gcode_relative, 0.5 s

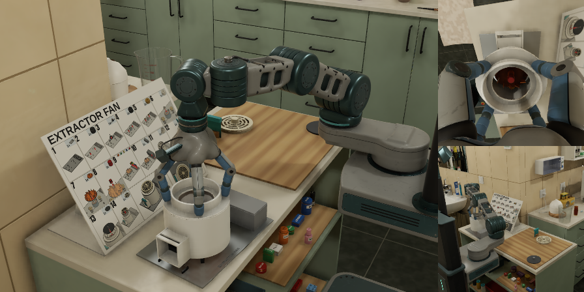R 385 467 150, -1 0 -100, 61 -79 0, 105, tips 0 -63 157, 63 0 158, 0 62 158, -61 0 158. Base. Camera -175 1287 797, 46 -75 -47, -86 -51 -1

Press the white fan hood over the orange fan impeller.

G91 G1 X0.5 Y0.1 Z-5.8 A0.0 B0.0 C0.0 S90.6
M100 (ring) 0.1 0.0 0.0
